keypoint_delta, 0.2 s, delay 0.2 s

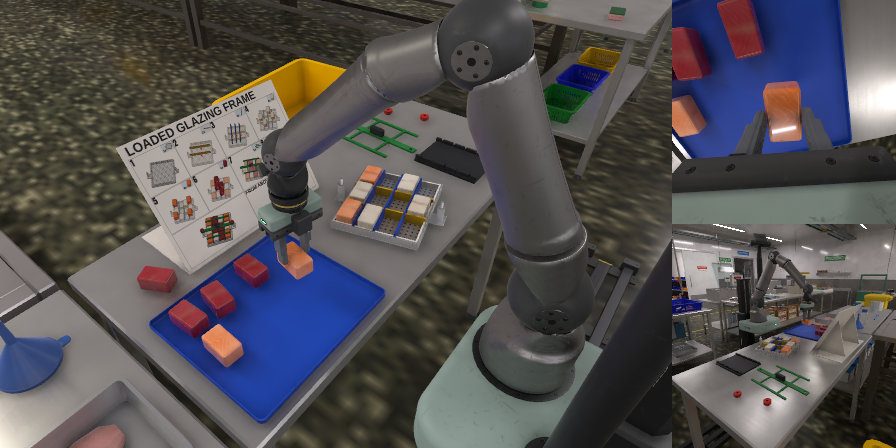R -88 629 653, 0 100 0, 77 0 64, 41. Base. Camera 749, -1 65 76, 100 1 0

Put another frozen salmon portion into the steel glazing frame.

R567499564498500515506500485
